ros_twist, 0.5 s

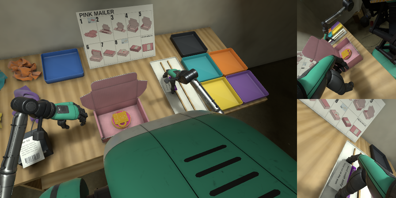R 552 -332 821, 1 0 -100, 100 -4 1, 96, tips 15 -13 123, 24 106 124, 6 106 125, -10 40 66, -22 39 60. L 399 195 927, 1 0 -100, -3 100 0, 41, tips 15 -19 124, 21 -75 125, 4 -75 125, -13 -76 122, -27 -78 109. Base. Camera 39 103 1654, 45 -29 -84, -35 -93 13

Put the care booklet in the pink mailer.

right_twist: {linear: {x: 0.001, y: -0.001, z: -0.001}, angular: {x: 0.00, y: 0.00, z: 0.00}}
right_gripper: {position: 0.083}
right_thumb: {thumb_x: -0.002, thumb_y: 0.008, thumb_z: 0.003}
right_index: {index_x: 0.000, index_y: -0.014, index_z: 0.002}
right_middle: {middle_x: 0.000, middle_y: -0.012, middle_z: 0.000}
right_ring: {ring_x: 0.000, ring_y: 0.000, ring_z: 0.000}
right_little: {little_x: 0.000, little_y: 0.000, little_z: 0.000}
left_twist: {linear: {x: 0.000, y: 0.000, z: 0.000}, angular: {x: 0.00, y: 0.00, z: 0.00}}
left_gripper: {position: 0.042}
left_thumb: {thumb_x: 0.000, thumb_y: 0.000, thumb_z: 0.000}
left_index: {index_x: 0.000, index_y: 0.000, index_z: 0.000}
left_middle: {middle_x: 0.000, middle_y: 0.000, middle_z: 0.000}
left_ring: {ring_x: 0.000, ring_y: 0.000, ring_z: 0.000}
left_little: {little_x: 0.000, little_y: 0.000, little_z: 0.000}
cmd_vel: {linear: {x: 0.000, y: 0.000}, angular: {z: 0.000}}
